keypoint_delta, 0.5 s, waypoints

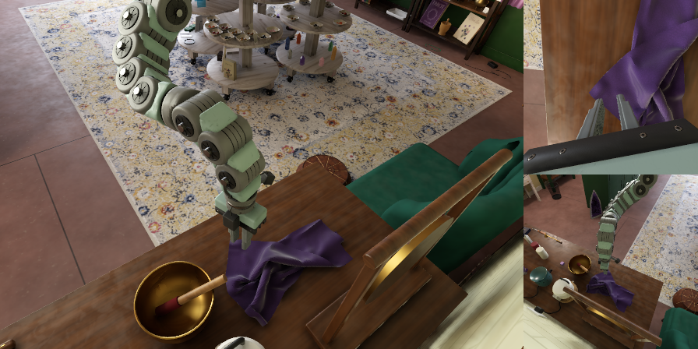R -18 712 430, 0 100 -4, 83 -2 -56, 24. Base. Camera 775, 4 74 68, 100 -5 0

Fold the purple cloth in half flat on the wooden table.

R481509518505500514495502502 B500500500
